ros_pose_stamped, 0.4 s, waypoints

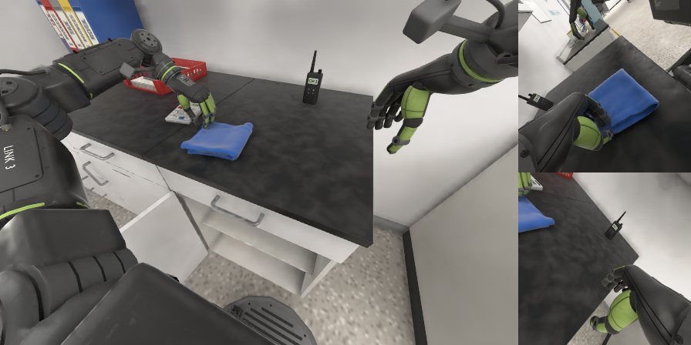R 450 -58 1015, 0 1 -100, 93 38 1, 62, tips 15 8 124, 21 85 126, 4 85 125, -13 86 122, -27 88 109. L 467 408 917, 1 -9 -100, -16 98 -9, 10, tips 15 -35 124, 21 -59 125, 4 -60 125, -13 -59 121, -28 -62 110. Camera 95 36 1195, 64 30 -71, 42 -91 0
right_pose: {position: {x: 0.4502, y: -0.0581, z: 1.0145}, orientation: {x: -0.559, y: -0.829, z: -0.004, w: 0.001}}
right_gripper: {position: 0.0621}
right_thumb: {thumb_x: 0.0146, thumb_y: 0.0080, thumb_z: 0.1241}
right_index: {index_x: 0.0210, index_y: 0.0850, index_z: 0.1256}
right_middle: {middle_x: 0.0038, middle_y: 0.0853, middle_z: 0.1253}
right_ring: {ring_x: -0.0128, ring_y: 0.0863, ring_z: 0.1220}
right_little: {little_x: -0.0274, little_y: 0.0884, little_z: 0.1095}
left_pose: {position: {x: 0.4667, y: 0.4078, z: 0.9169}, orientation: {x: -0.083, y: 0.996, z: -0.045, w: 0.001}}
left_gripper: {position: 0.0099}
left_thumb: {thumb_x: 0.0147, thumb_y: -0.0350, thumb_z: 0.1241}
left_index: {index_x: 0.0208, index_y: -0.0595, index_z: 0.1251}
left_middle: {middle_x: 0.0043, middle_y: -0.0602, middle_z: 0.1253}
left_ring: {ring_x: -0.0127, ring_y: -0.0591, ring_z: 0.1214}
left_little: {little_x: -0.0276, little_y: -0.0622, little_z: 0.1096}

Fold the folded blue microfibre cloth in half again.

right_pose: {position: {x: 0.4503, y: -0.0582, z: 1.0143}, orientation: {x: -0.559, y: -0.829, z: -0.004, w: 0.001}}
right_thumb: {thumb_x: 0.0146, thumb_y: 0.0081, thumb_z: 0.1242}
right_index: {index_x: 0.0210, index_y: 0.0852, index_z: 0.1256}
right_middle: {middle_x: 0.0039, middle_y: 0.0855, middle_z: 0.1253}
right_ring: {ring_x: -0.0127, ring_y: 0.0865, ring_z: 0.1220}
right_little: {little_x: -0.0273, little_y: 0.0885, little_z: 0.1097}
left_pose: {position: {x: 0.4669, y: 0.4107, z: 0.9261}, orientation: {x: -0.083, y: 0.995, z: -0.049, w: 0.000}}
left_gripper: {position: 0.0256}
left_thumb: {thumb_x: 0.0146, thumb_y: -0.0250, thumb_z: 0.1246}
left_index: {index_x: 0.0208, index_y: -0.0686, index_z: 0.1255}
left_middle: {middle_x: 0.0043, middle_y: -0.0687, middle_z: 0.1251}
left_ring: {ring_x: -0.0127, ring_y: -0.0689, ring_z: 0.1214}
left_little: {little_x: -0.0275, little_y: -0.0708, little_z: 0.1096}
